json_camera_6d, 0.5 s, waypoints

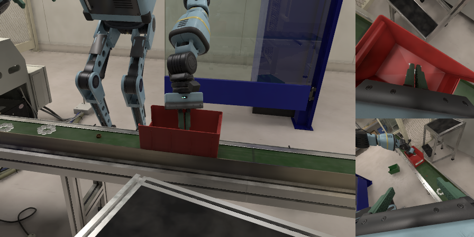R -476 -402 985, 70 71 -6, -54 47 -70, 110. L 21 44 874, 4 100 1, -99 4 -13, 4. Camera 912, 2 -90 -44
{"right": {"position": [-0.476, -0.402, 0.985], "rotation": [0.468, -0.519, -0.715, -0.543, 0.469, -0.696], "gripper": 0.110}, "left": {"position": [0.021, 0.044, 0.874], "rotation": [0.131, 0.005, -0.991, -0.991, 0.040, -0.131], "gripper": 0.004}}

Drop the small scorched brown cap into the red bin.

{"right": {"position": [-0.476, -0.402, 0.985], "rotation": [0.468, -0.519, -0.715, -0.543, 0.469, -0.696], "gripper": 0.110}, "left": {"position": [0.007, -0.008, 0.852], "rotation": [0.116, 0.004, -0.993, -0.993, 0.033, -0.116], "gripper": 0.042}}
